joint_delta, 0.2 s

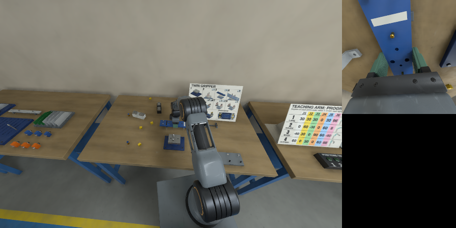R joints -1 58 78 0 44 105, 606 10 31, 0 0 -100, -97 24 0, 58. Torso joints 585. Base. Head -10 46. Camera 19 153 763, 68 -12 -72, -17 -98 0

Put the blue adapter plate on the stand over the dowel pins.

R500496505500500495490 B500500500 E501500
